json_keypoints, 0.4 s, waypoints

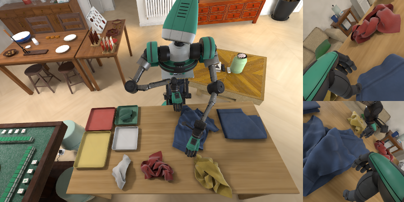R 325 -19 123, 0 0 -100, 98 18 0, 61, tips 15 9 124, 21 85 125, 4 84 125, -12 85 122, -27 87 109. L 662 20 47, 9 -4 -99, -88 47 -10, 35, tips 15 -22 124, 21 -72 125, 4 -73 125, -12 -73 122, -28 -75 109. Base. Camera 1022 -144 1108, -61 -8 -79, -1 100 -9
{"right": {"points": [324.6, -19.1, 243.1, 284.8, -25.8, 123.1, 364.3, -11.4, 123.1], "thumb": [14.9, 8.6, 123.9], "index": [20.8, 84.6, 125.1], "middle": [4.1, 84.3, 124.9], "ring": [-12.4, 85.0, 121.9], "little": [-27.2, 86.9, 109.1]}, "left": {"points": [650.9, 25.0, 165.9, 637.6, 32.6, 43.7, 686.2, 6.6, 49.3], "thumb": [15.1, -21.9, 124.0], "index": [20.8, -72.0, 125.1], "middle": [3.6, -72.6, 124.9], "ring": [-12.2, -72.9, 121.8], "little": [-27.6, -75.1, 109.4]}, "base": [0.0, 0.0, 0.000]}

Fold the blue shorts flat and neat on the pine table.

{"right": {"points": [324.6, -18.3, 243.4, 284.7, -25.0, 123.4, 364.3, -10.6, 123.4], "thumb": [15.0, 8.7, 123.9], "index": [20.7, 84.6, 125.0], "middle": [4.7, 84.0, 125.4], "ring": [-12.2, 84.7, 121.6]}, "left": {"points": [649.9, 26.4, 141.7, 637.6, 32.6, 19.3, 686.2, 6.7, 25.7], "thumb": [15.0, -22.8, 124.3], "index": [20.8, -72.1, 125.3], "middle": [3.6, -72.5, 125.6], "ring": [-12.3, -72.9, 121.8], "little": [-27.5, -75.5, 109.0]}, "base": [0.3, 0.1, 0.000]}
